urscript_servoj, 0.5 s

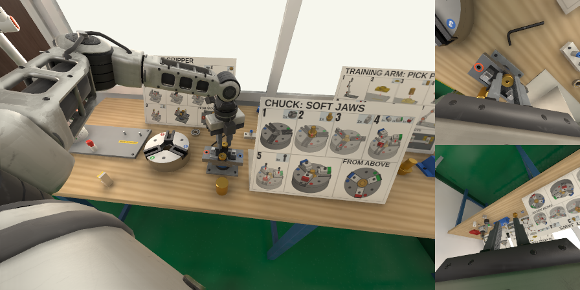R joints 108 117 -68 137 100 -89 21, 280 -411 331, 57 0 -82, 0 100 0, 26. L joints 94 43 -109 94 92 -73 -79, 472 210 95, 0 0 -100, 77 -64 0, 23. Torso joints 473. Base. Head 29 46. Camera 111 39 497, 61 34 -72, 48 -88 0
servoj([1.8874, 2.0427, -1.1948, 2.3871, 1.7461, -1.5580, 0.3714]) # right
rq_move(194) # right
servoj([1.6366, 0.7469, -1.9028, 1.6414, 1.6011, -1.2798, -1.3795]) # left
rq_move(201) # left
set_torso([0.473])
set_base([0.000, 0.000, 0.0000])
set_head([0.5008, 0.7978])

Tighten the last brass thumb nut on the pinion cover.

servoj([1.6281, 0.7489, -1.8907, 1.6415, 1.5946, -1.2867, -1.0728]) # left
rq_move(166) # left
set_base([0.000, 0.000, -0.0001])
